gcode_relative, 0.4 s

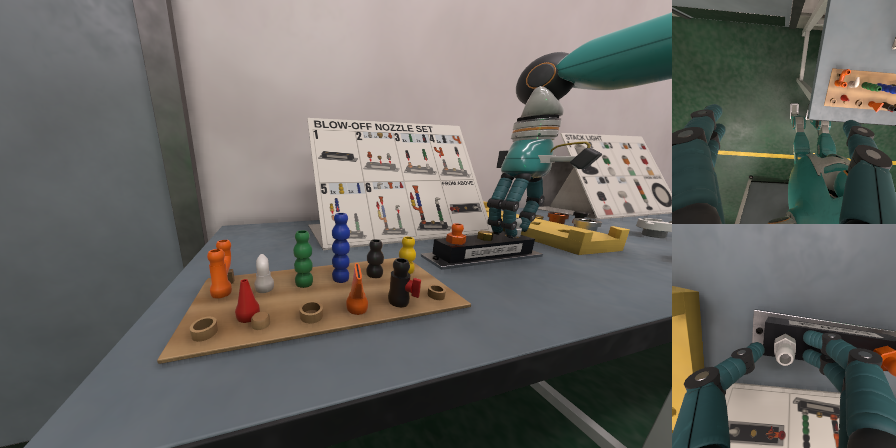R 482 -447 55, 0 0 -100, -18 98 0, 42, tips 0 -31 145, 12 29 146, -12 29 146. L 464 245 338, 0 0 -100, 0 -100 0, 126, tips 0 75 145, 12 -74 147, -12 -74 147. Base. Head -16 15. Camera 189 -25 163, 93 -26 -26, -27 -96 0

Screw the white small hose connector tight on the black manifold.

T1 G91 G1 X0.2 Y0.7 Z-0.8 A0.1 B0.0 C43.2 S42.5
